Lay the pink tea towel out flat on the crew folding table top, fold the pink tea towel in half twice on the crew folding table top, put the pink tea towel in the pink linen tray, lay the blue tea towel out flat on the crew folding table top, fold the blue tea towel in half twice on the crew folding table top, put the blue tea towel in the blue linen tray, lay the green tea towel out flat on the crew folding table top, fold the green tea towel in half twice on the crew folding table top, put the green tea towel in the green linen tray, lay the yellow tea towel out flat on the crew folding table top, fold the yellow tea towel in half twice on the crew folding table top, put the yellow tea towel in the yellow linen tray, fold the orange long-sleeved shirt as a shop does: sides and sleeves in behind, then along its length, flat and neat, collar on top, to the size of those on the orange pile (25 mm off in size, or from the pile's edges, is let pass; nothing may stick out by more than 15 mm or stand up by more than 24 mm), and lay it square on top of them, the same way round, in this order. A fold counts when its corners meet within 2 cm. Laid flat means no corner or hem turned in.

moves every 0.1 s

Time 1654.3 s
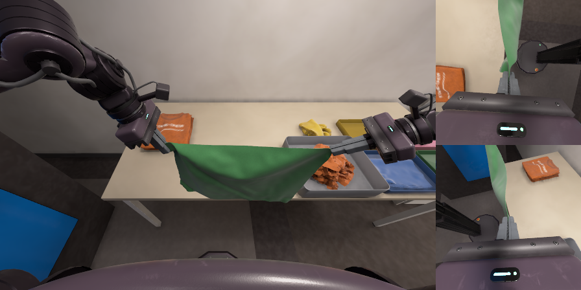C550 R577582317427567513518500598002e631547233 L466582318531595500500500400002e384530277 E500550

R499504497500499500500 L499504497
R500508496500498500500 L499508496e499498497
R501515494500496500500 L499515494500500499500e496498493
R502521492500493500500 L499520492500500498500e494500492
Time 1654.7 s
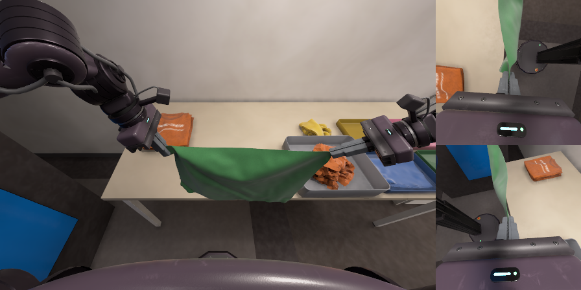C550 R578585316426567511514500599002e631547233 L466585317531595501500500400002e383529275 E500550

R501525491500492500500 L499524490500500498500e494503492
R500527491500493500500 L498527490500500498500e494506493
R501528492500494499500 L498528492
R501529493500495498500 L498529494500501499500
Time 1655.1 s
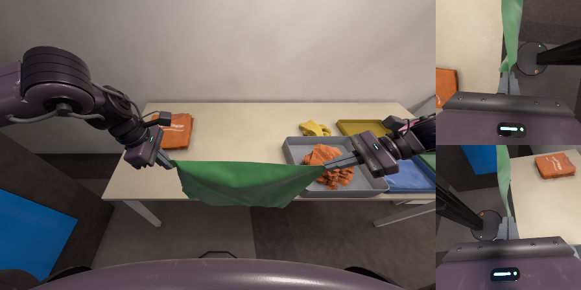C550 R579597313426567502504500600002e631548235 L466597313533594500500500400002e380533272 E500550

R500531496499498497500 L499531496
R499532499498501497500 L500533499500500501500
R499533500498502496500 L500534501500500502500
R500533503498502496500 L500533503500500502500
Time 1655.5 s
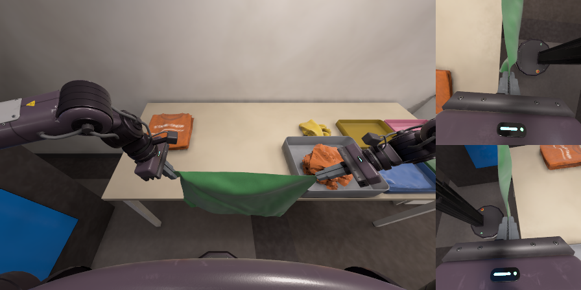C550 R579610312428570500503503600002e632549237 L466609313532595500500500400002e380538275 E500550

R500533508498502495500 L500532507500499502500
R499533514498503494500 L500531513500499503500
R499533519498504493500 L499532518500499503500
R500533522498504493500 L498532521500499503500
